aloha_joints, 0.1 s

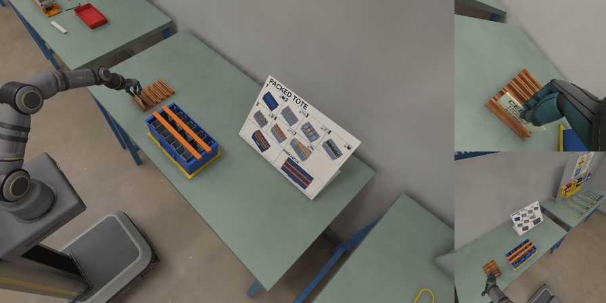R joints -34 50 -12 75 -21 24 47, 612 231 68, 1 0 -100, 100 -1 1, 0, tips 13 31 104, 18 41 105, 4 43 105. Torso joints 587. Base. Camera 308 -721 1031, 36 38 -85, 74 -68 0
[-0.592, 0.871, -0.208, 1.310, -0.370, 0.419, 0.812, 0.00, 0.013, 0.031, 0.104, 0.018, 0.041, 0.105, 0.004, 0.043, 0.105, 0.587, 0.000, 0.000, 0.000]

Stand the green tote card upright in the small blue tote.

[-0.586, 0.847, -0.198, 1.310, -0.366, 0.441, 0.796, 0.00, 0.014, 0.045, 0.099, 0.017, 0.035, 0.102, 0.004, 0.041, 0.104, 0.587, 0.000, 0.000, 0.000]
